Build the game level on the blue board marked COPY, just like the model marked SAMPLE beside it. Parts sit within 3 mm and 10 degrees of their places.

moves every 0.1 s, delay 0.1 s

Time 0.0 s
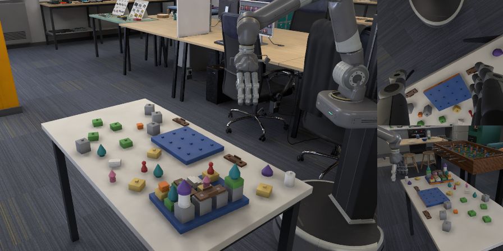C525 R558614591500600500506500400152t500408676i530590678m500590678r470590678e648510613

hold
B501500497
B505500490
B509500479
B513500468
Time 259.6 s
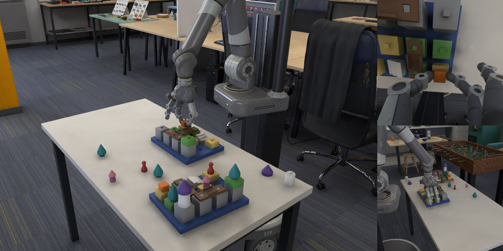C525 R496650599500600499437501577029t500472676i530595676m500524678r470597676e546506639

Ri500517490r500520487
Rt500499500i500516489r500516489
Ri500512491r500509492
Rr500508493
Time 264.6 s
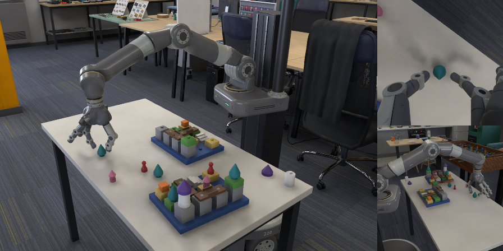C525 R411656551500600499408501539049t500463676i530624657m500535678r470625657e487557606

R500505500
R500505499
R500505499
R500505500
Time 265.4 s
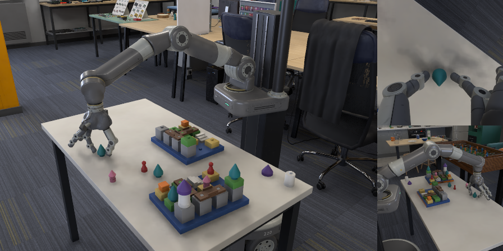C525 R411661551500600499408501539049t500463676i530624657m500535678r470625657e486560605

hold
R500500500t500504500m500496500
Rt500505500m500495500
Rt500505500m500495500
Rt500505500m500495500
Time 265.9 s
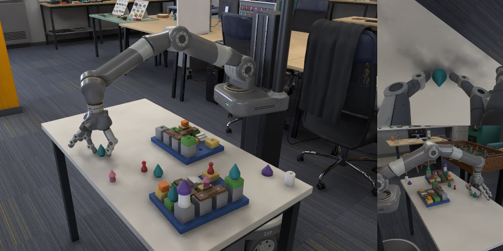C525 R411661551500600499408501539042t500466676i530624657m500531678r470625657e486560605

Rt500505500m500495500
Rt500505500m500495500
Rt500505500m500495500
Rt500502499i500500501m500496499r500499501
Rt500506498i500496504m500490497r500494505
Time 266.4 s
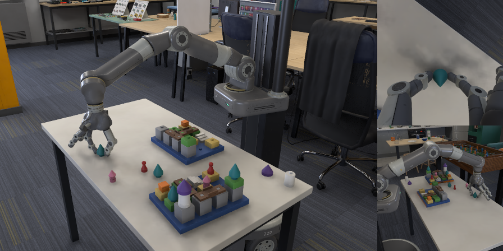C525 R411661551500600499408500539032t500471676i530624657m500527679r470625657e486560605

Rt500510496i500493506m500484494r500493506
Ri500493506m500484494r500492506
Rt500511497i500492506m500483495r500492506
Ri500492506r500492506
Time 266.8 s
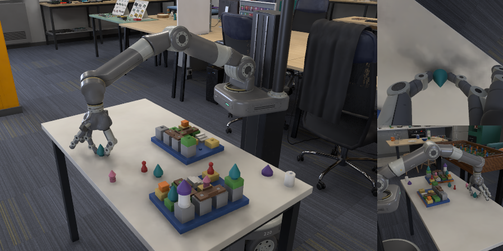C525 R411661551500600499408501539030t500472675i530618663m500526678r470617663e486560605

Ri500492506r500492505
Ri500492505r500492505
Ri500492505m500483494r500492505
R500495500i500494504r500492505
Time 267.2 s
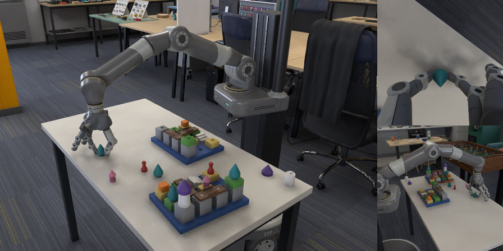C525 R411661551500600499408501539030t500472676i530607670m500526678r470607670e486560605

R500490500i500494504r500492505
R501485500
R501481501i500499500
R500476501
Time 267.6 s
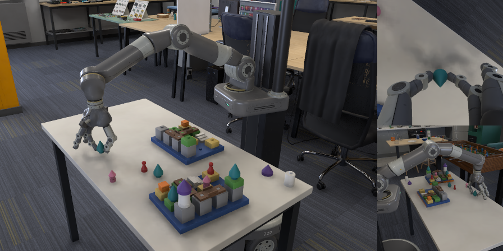C525 R411656551500600499408501539030t500472676i530601674m500526678r470598675e487558605

R500473500
R503470501i500497501r500500499e505488505
R508469504500499500500e508481508
R519474510i500496502r500499500e515470513
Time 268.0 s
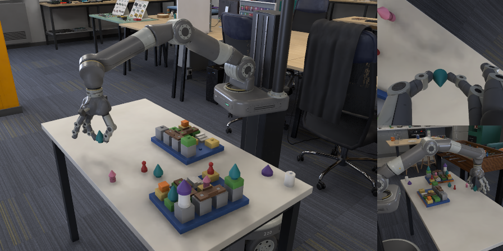C525 R412644551500600499408500539030t500472676i530600674m500526678r470597675e489553607

R531482516i500496502r500497501
R537490519501499500500
R538497521
R539501521500499499500
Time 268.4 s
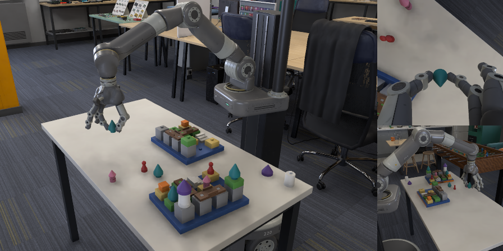C525 R426637558499600499407499537030t500472676i530596676m500526678r470595676e498537614

R539500521
R539500521
R540500520501499499500
R540500520
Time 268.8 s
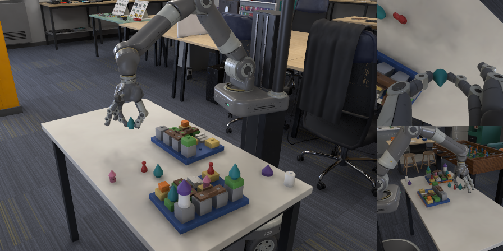C525 R443638567499600499407500536030t500472676i530596676m500526678r470595676e510524621

R540500521
R539500521500499499500
R539500521
R538501521501499499500
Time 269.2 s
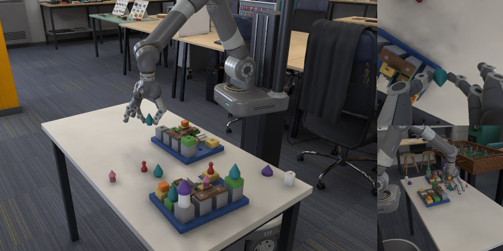C525 R461638577500600499406500535030t500472676i530596676m500526678r470595676e523515628

R536501520
R533501518500499499500
R530502516
R524507512
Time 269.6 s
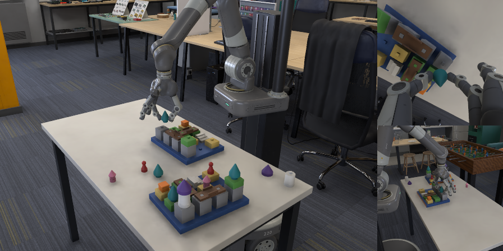C525 R476639585500600499406500534030t500472676i530596676m500526678r470595676e535509634

R518511509
R511514506
R506514503
R503512501
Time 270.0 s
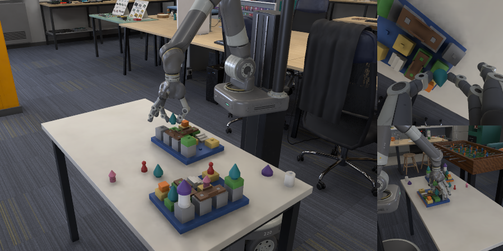C525 R483644589500600499406501534030t500472676i530596676m500526678r470595676e539508636

R501509500
R500504500
R500501500
hold
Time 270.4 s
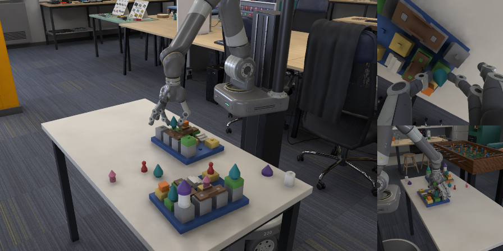C525 R484647589501600499406501534030t500472676i530596676m500526678r470595676e537509635

hold
R500500500
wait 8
R499501501
hold
R500501501
hold
hold
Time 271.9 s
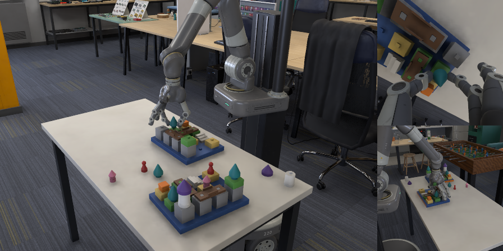C525 R484647589501600499406501534030t500472676i530596676m500526678r470595676e537509635

hold
R500500500
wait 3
R500501500
R500502500
R500502500
R500502500
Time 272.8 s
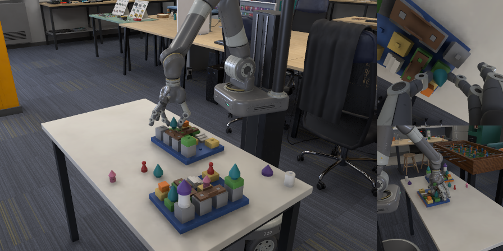C525 R484648589501600499406501534030t500472676i530596676m500526678r470595676e536509634

R500503500
R500500500
hold
hold
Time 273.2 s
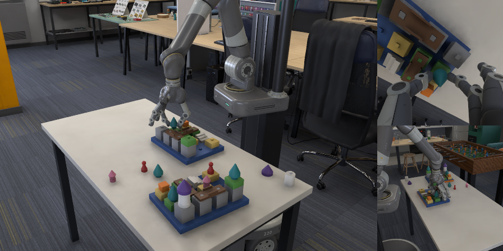C525 R484648589500600499406501534030t500472676i530596676m500525678r470595676e536509634

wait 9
R500501500
hold
hold
R500500500
hold
R500501501
hold
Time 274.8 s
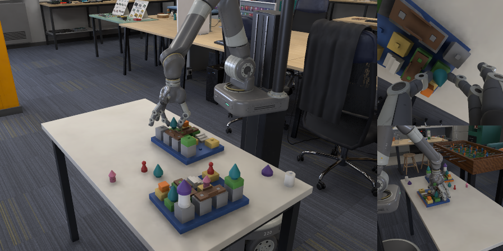C525 R484648589501600499406501534030t500472676i530596676m500525678r470595676e536509634

hold
R500500501
R501500500
hold
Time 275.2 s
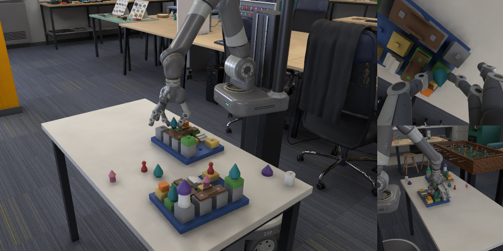C525 R484648589501600499406501534030t500472676i530596676m500525678r470595676e536509635

hold
R501501500
hold
hold
R500500499
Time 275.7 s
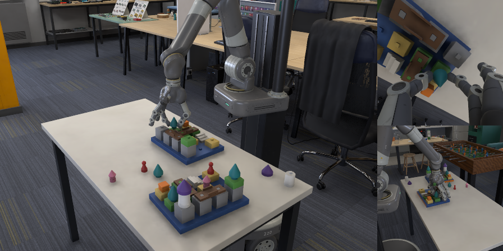C525 R484648589500600499406501534030t500472676i530596676m500526678r470595676e536509634

hold
R500501499
hold
R499500500
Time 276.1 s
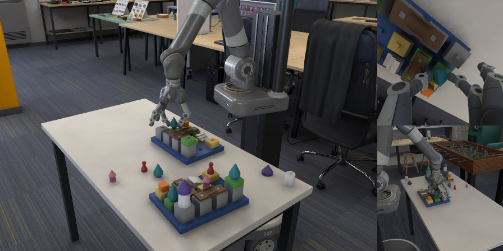C525 R484648589500600499406501534030t500472676i530596676m500526678r470595676e536509634

hold
hold
R499501501
hold
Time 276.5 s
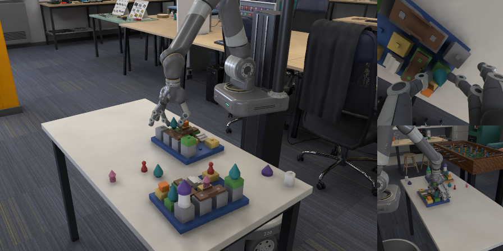C525 R484648589501600499406501534030t500472676i530596676m500525678r470595676e536509634

R500500501
hold
R501501501
hold
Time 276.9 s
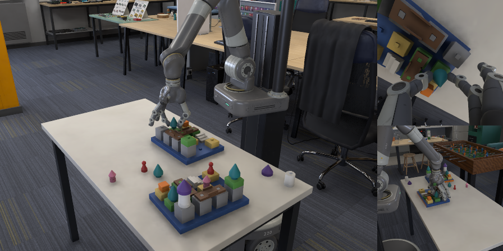C525 R484648589501600499406501534030t500472676i530596676m500525678r470595676e536509634

R501500500
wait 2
R501501499
hold
R500500499
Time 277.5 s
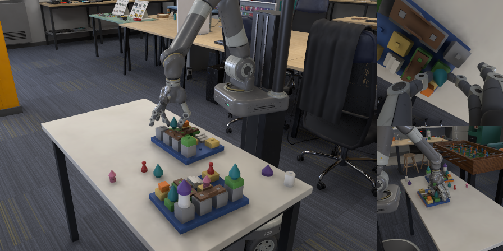C525 R484648589500600499406501534030t500472676i530596676m500526678r470595676e536509634

hold
hold
R500501500
hold
R500500501
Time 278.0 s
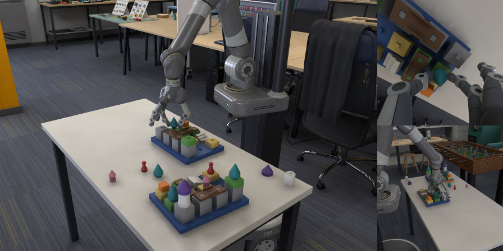C525 R484648589500600499406501534030t500472676i530596676m500526678r470595676e536509634

hold
hold
hold
R500500500500502500500
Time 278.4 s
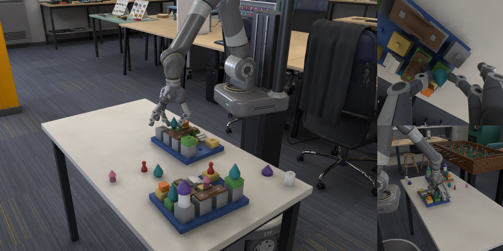C525 R484648589500600499406501534030t500472676i530596676m500526678r470595676e536509634

R500501500500505500500
R500501500500506500500
R500500500500507500500
R500500500500507500500
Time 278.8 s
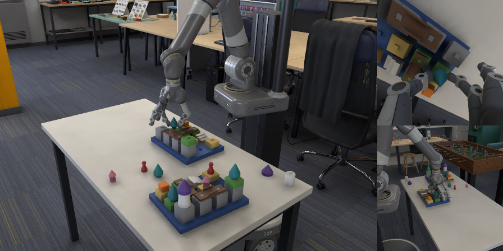C525 R484648589500600499408501539030t500472676i530596676m500526678r470595676e536509634

R500501500500507500500
R500501500500507500500
R500500500500507500500
R500500500500507500500
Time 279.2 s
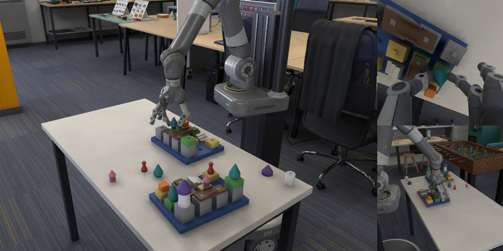C525 R484648589500600499413501549030t500472676i530596676m500526678r470595676e537509634

R500501500500506500500
R500501500500506500500
R500500500500507500500
hold
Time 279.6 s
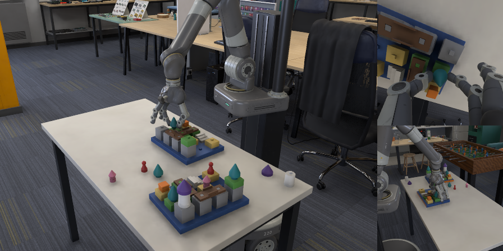C525 R484648589500600499418501558030t500472676i530596676m500526678r470595676e537509634

hold
hold
R500501500500502500500
R500501500500504500500
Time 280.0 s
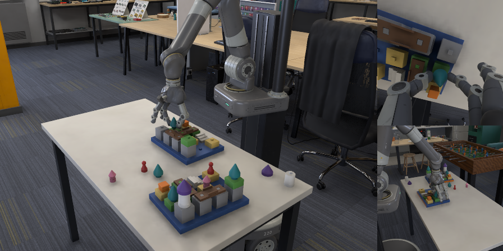C525 R484648589500600499421501561030t500472676i530596676m500526678r470595676e537509634

R499500500500506500500
R499500500500507500500
R500501499500507500500
R500501500500507500500
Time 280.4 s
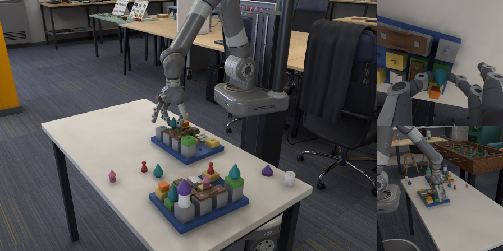C525 R484648589500600499426501567030t500472676i530596676m500526678r470595676e537509634

R500500500500506500500
R500500500500506500500
R500501500500507500500
R500500500500507500500
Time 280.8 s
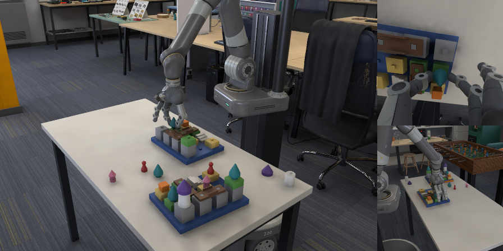C525 R484648589500600499433501574030t500472676i530596676m500526678r470595676e537509633

R500500500500507500500
R500501500500507500500
R500501500500505500500
R500500500500503500500
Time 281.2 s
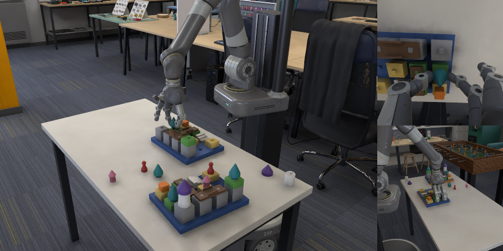C525 R484648589500600499442501581030t500472676i530596676m500526678r470595676e537509633

hold
hold
R500501500
hold
R500500500
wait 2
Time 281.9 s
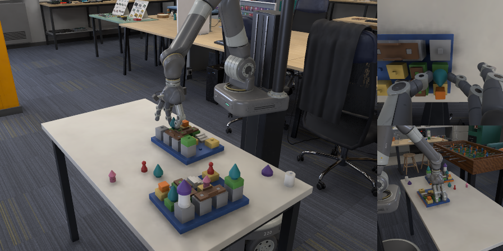C525 R484648589500600499444500583030t500472676i530596676m500526678r470595676e537509633

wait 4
R500500500500502500500
R500500500500505500500
R500501500500506500500
R500501500500506500500
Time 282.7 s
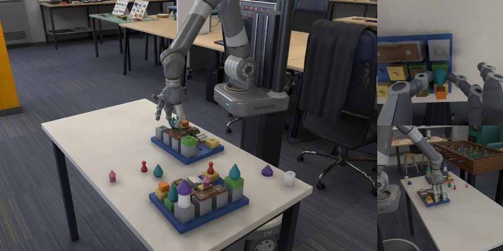C525 R484648589500600499448500585030t500472676i530596676m500526678r470595676e537509633

R500501500500507500500
R500501500500507500500
R500500500500507500500
R500500500500507500500
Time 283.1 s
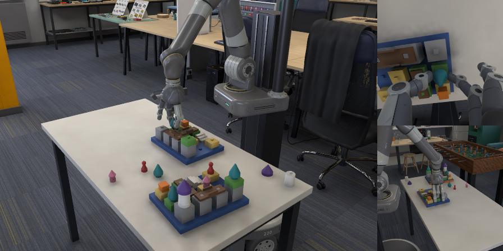C525 R484648589500600499457500590030t500472676i530596676m500526678r470595676e537509633

R500501500500506500500
R500501500500506500500
R500500500500507500500
R500500500500507500500
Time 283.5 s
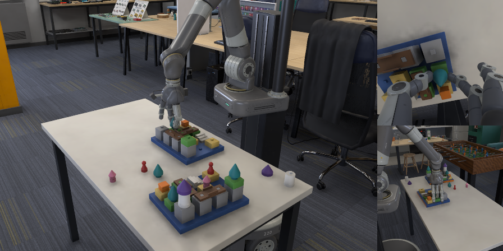C525 R484648589500600500466500594030t500472676i530596676m500526678r470595676e538509632

R500501500500504500500
hold
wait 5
R500500500500501500500
R500500500500504500500
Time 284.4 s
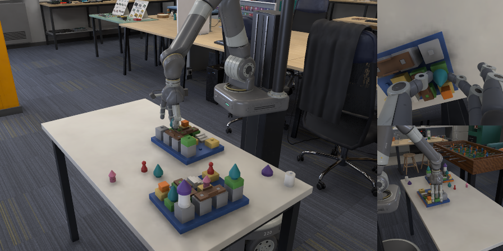C525 R484648589500600500471500596030t500472676i530596676m500526678r470595676e538509632

R500501500500506500500
R500501500500507500500
R500500500500507500500
R500500500500507500500
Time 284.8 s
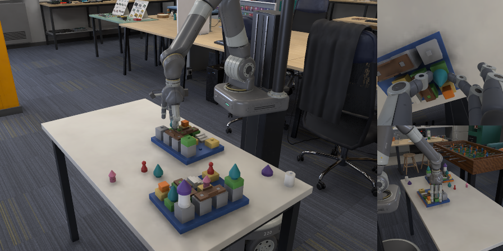C525 R484648589500600500479500598030t500472676i530596676m500526678r470595676e538509632

R500501500500507500500
R500501500500506500500
R500500500500506500500
R500500500500507500500
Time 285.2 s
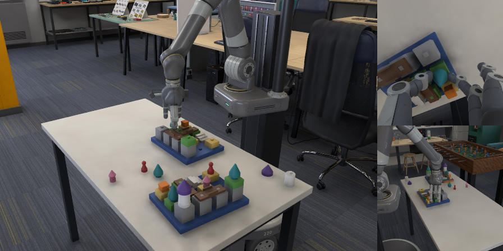C525 R484649589500600500489500599030t500472676i530596676m500526678r470595676e538509632

R500500500500507500500
R500501500500507500500
R500501500500506500500
hold
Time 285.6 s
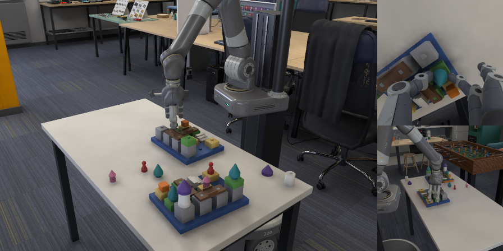C525 R484649589500600500500500600030t500472676i530596676m500526678r470595676e538509631

hold
hold
R500501500
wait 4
R500500500500497500500
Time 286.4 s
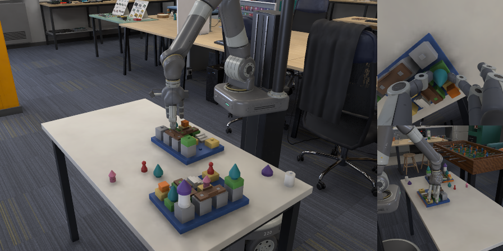C525 R484649589500600500502500600030t500472676i530596676m500526678r470595676e538509631

R500500500500494500500
R500500500500493500500
R500500500500494500500
R500501500500496500500
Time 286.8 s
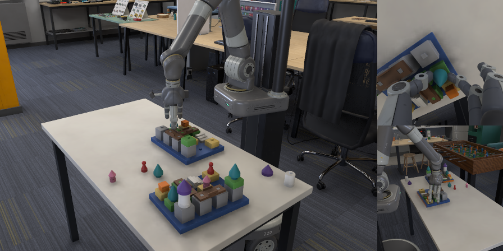C525 R484649589500600500494500600030t500472676i530596676m500526678r470595676e538509631

R500502500500498500500
R500502500
R500502500
R500502500
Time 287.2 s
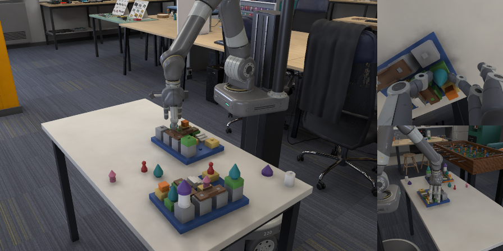C525 R484650589500600500491500600030t500472676i530596676m500526678r470595676e537510631

R500503500i500499500m500484495
hold
R500500500
hold
hold
R500500500
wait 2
Rt500505499m500492498
Rt500499500m500499500
Rt500499500m500501500
Rt500497500m500502500
Rt500496500m500503500
Rt500494500i500509496m500506500r500509496
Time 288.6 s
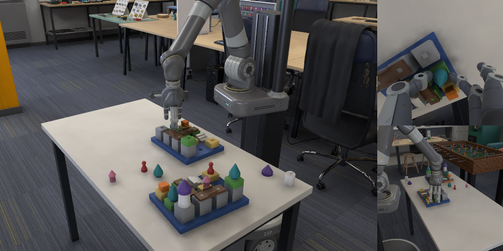C525 R484650589500600500491500600034t500470676i530594676m500528678r470595676e537510631

Rt500495500i500519490r500519490
Ri500519489r500520488
Ri500515490r500516489
Ri500511491r500512491
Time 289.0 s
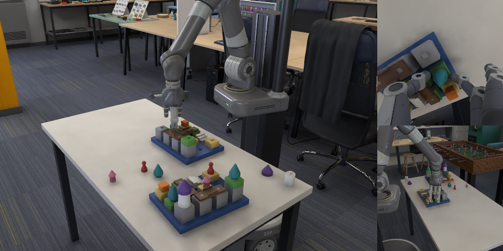C525 R484650589500600500491500600045t500465676i530611668m500533678r470611668e537510631

Ri500509492r500509493
hold
Ri500504497r500502498
hold
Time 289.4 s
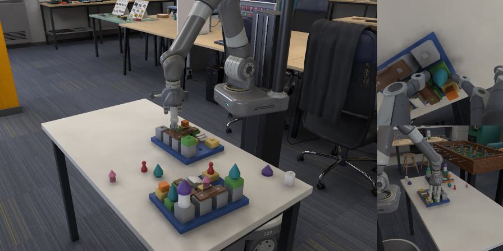C525 R484650589500600500491500600046t500464676i530622659m500534678r470624658e537510631

hold
R500495500499499501500r500503497
R500489500
R500483500500500500500
